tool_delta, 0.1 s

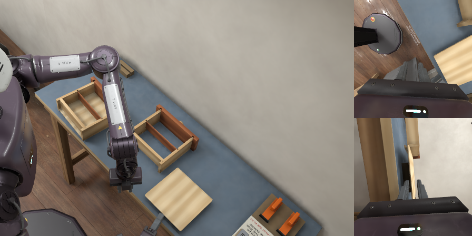R 114 1327 557, 47 4 88, 3 -100 3, 21. L -26 1251 632, 0 100 0, 99 0 15, 28. Base. Camera 1367, 10 78 62, 99 -13 0

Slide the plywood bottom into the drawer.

R500495518496499499500 L500499500500500500501 B500500500
